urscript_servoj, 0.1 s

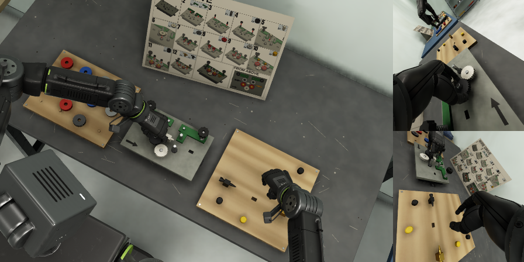R joints 103 87 -119 108 106 -43 -34, 449 -363 147, 0 0 -100, 71 70 0, 11, tips 13 23 104, 13 56 106, 5 36 63, -8 34 55, -18 33 50. L joints 71 31 -95 97 86 -41 -23, 460 -12 65, 0 -3 -100, -11 99 -3, 21, tips 13 -17 104, 12 -62 105, 5 -38 52, -8 -35 47, -18 -35 42. Torso joints 809. Base. Camera 34 -251 1396, 35 10 -93, 46 -89 8
servoj([1.8027, 1.5128, -2.0695, 1.8838, 1.8551, -0.7424, -0.5973]) # right
rq_move(221) # right
set_thumb([0.013, 0.023, 0.104]) # right
set_index([0.013, 0.056, 0.106]) # right
set_middle([0.005, 0.036, 0.063]) # right
set_ring([-0.008, 0.034, 0.055]) # right
set_little([-0.018, 0.033, 0.050]) # right
servoj([1.2338, 0.5455, -1.6574, 1.6974, 1.4969, -0.7121, -0.3995]) # left
rq_move(189) # left
set_thumb([0.013, -0.017, 0.104]) # left
set_index([0.012, -0.062, 0.105]) # left
set_middle([0.005, -0.038, 0.052]) # left
set_ring([-0.008, -0.035, 0.047]) # left
set_little([-0.018, -0.035, 0.042]) # left
set_torso([0.809])
set_base([0.000, 0.000, 0.0000])

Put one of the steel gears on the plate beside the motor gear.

servoj([1.8025, 1.5126, -2.0696, 1.8831, 1.8559, -0.7422, -0.5982]) # right
set_thumb([0.012, 0.023, 0.104]) # right
set_middle([0.005, 0.037, 0.062]) # right
servoj([1.2181, 0.5406, -1.6599, 1.6813, 1.4908, -0.6988, -0.4143]) # left
rq_move(237) # left
set_thumb([0.013, -0.030, 0.102]) # left
set_index([0.014, -0.049, 0.103]) # left
set_ring([-0.008, -0.034, 0.048]) # left
set_base([0.000, 0.000, -0.0002])
